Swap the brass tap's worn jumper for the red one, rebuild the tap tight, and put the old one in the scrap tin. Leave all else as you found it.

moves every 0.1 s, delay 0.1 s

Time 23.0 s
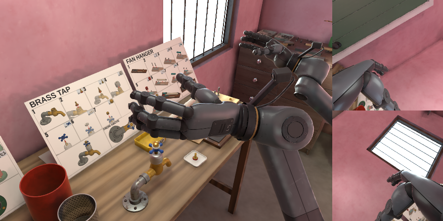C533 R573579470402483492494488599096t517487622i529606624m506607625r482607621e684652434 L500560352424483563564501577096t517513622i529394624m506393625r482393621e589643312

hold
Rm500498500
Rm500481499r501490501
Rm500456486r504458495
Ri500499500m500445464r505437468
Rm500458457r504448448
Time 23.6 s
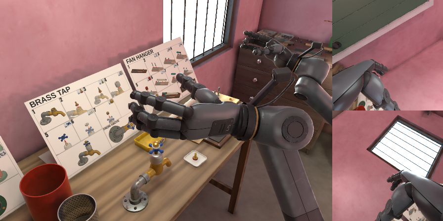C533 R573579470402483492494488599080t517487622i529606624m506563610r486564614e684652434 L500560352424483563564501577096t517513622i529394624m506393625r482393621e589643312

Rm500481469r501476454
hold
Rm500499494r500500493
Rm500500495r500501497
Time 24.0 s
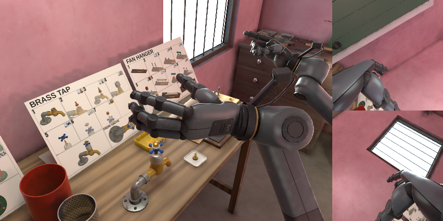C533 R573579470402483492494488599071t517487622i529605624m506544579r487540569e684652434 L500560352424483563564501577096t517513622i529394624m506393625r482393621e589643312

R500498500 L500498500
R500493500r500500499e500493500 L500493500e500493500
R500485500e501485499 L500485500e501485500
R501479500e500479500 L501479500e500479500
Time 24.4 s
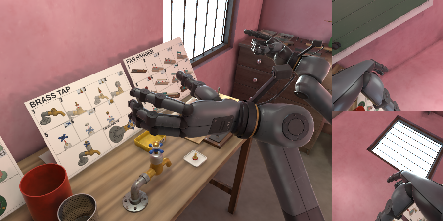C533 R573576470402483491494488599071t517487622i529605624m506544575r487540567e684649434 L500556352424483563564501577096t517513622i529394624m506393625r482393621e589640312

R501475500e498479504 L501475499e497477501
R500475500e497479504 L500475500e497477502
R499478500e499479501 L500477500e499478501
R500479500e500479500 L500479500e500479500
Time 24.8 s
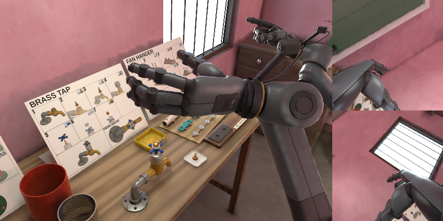C533 R573565470402483492494488599071t517487622i529605624m506544575r487540567e683639436 L500546352424483563564501577096t517513622i529394624m506393625r482393621e588630313

R501479500e500479500 L500479500e500479500
R501479499e500479499 L500480500e500480500
R500480500e500480499 L500480500e501480500
R500480500e500479499 L500480500e501480500
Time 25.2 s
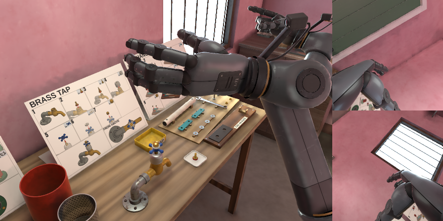C533 R573556470402483492494488599071t517487622i529605624m506544575r487540567e683631436 L500537352424483563564501577096t517513622i529394624m506393625r482393621e588621313

R500479500e500479500 L500479500e500479500
R500480500e500479499 L501480500e501479499
R500484500e503480496 L501483500e503481498
R500491500e504485494 L500490500e505487498
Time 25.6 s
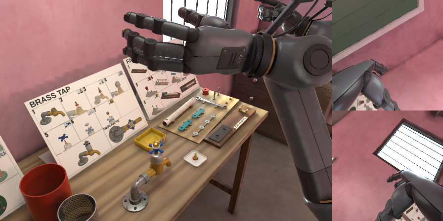C533 R573548470402483491494488599071t517487622i529605624m506544575r487540567e684622435 L500528352424483563564501577096t517513622i529394624m506393625r482393621e588613312

hold
hold
hold
hold
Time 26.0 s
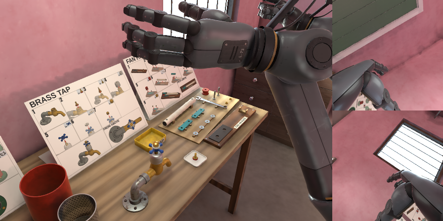C533 R573548470402483492494488599071t517487622i529605624m506544575r487540567e685620434 L500528352424483563564501577096t517513622i529394624m506393625r482393621e589611312

hold
B503500502
B513500508
B528500517
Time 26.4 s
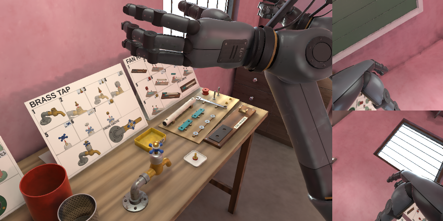C533 R573547470402483491493488599071t517487622i529605624m506544575r487540567e684620434 L500527352424483563563501577096t517513622i529394624m506393625r482393621e589611312

B542501526
R490503501 L490505501 B552502532
B557502534
B557502533
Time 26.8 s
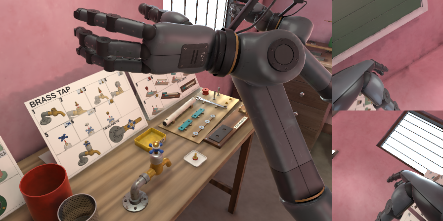C533 R540548467403483482484488598071t517487622i529605624m506544575r487540567e655620442 L478528343418483555556501583096t517513622i529394624m506393625r482393621e572611311

B552501530
B542501525
B529501517
R505498501 L505498501 B514500508
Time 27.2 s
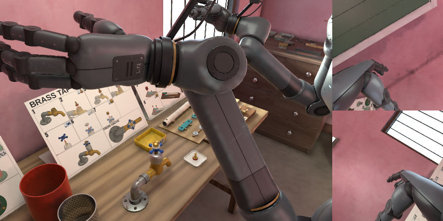C533 R515548463405484475477488597071t517487622i529605624m506544575r487540567e634620446 L463528334414484549550501587096t517513622i529394623m506393625r482393621e560611310

hold
hold
L505497500
hold
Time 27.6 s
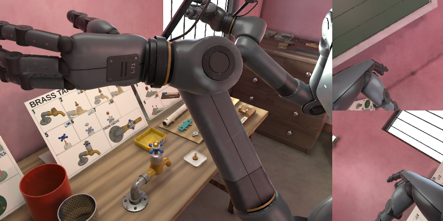C533 R515547463405483474476488596071t517487622i529605624m506544575r487540567e629620447 L463527334414483549549501587096t517513622i529394623m506393625r482393621e557612310

hold
hold
hold
hold
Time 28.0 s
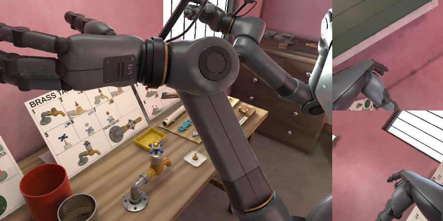C533 R514547463405483475476488596071t517487622i529605624m506544575r487540567e630620447 L462528334414483549549501587096t517513622i529394623m506393625r482393621e557611310

hold
hold
R496503498500500498500
R488512492502500494500
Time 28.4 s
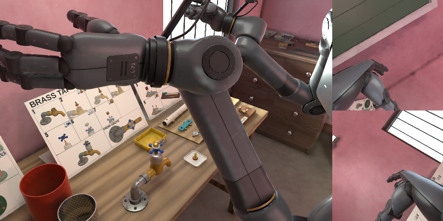C533 R513548462405484474476488596071t517487622i529605624m506544575r487540567e629620447 L462528334414483549549501587096t517513622i529394623m506393625r482393621e557611310

R478526482504499487500e489501502
R469541470507497480500e483501502
R464555456511495472500e478500505
R465566444517493466500e474499508
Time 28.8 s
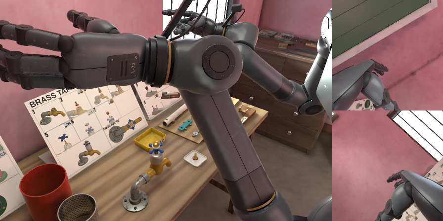C533 R504562452404507472471486595071t517487622i529605624m506544575r487540567e625620448 L463528334414483548549501587096t517513622i529394623m506393625r482393621e557611310

R473574436523490463500e472498509
R486576435527487462500e472497509
R500573441529486463500e472495508
R511565452529486466500e475495507
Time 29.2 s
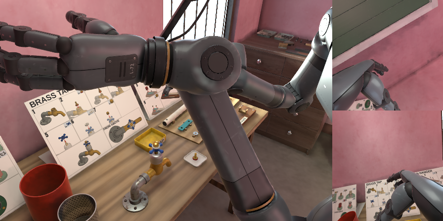C533 R495596426429565473447476581071t517487622i529605624m506544575r487540567e614620450 L462528334414483548549501587096t517513622i529394623m506393625r482393621e557611310

R517554465527486471500e479495506
R516540477522489477500e483496504
R512525487514493485500e488497502
R506511494506496493500
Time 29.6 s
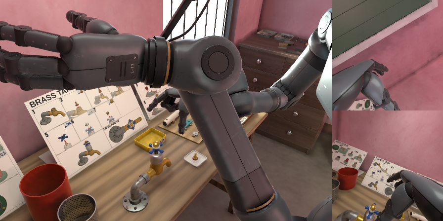C533 R503618413462592494425473560071t517487622i529605624m506544575r487540567e605618453 L462528334414483548549501587096t517513622i529394623m506393625r482393621e557612310

hold
R501499501500500499500
hold
Ri500499501
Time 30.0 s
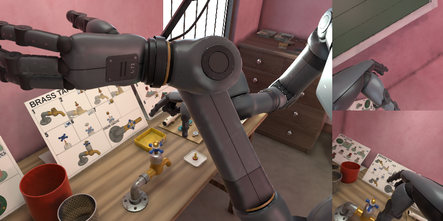C533 R505619412466594496423475558071t517487622i529605624m506544575r487540567e603617453 L462528334414483549549501587096t517513622i529394623m506393625r482393621e557612310

R497501499500501499500t500506502i499489502
R494503499500503497500t500511502i499483500
R492506499499505496500t500512501
R491507499499506494500t500511499i499490492
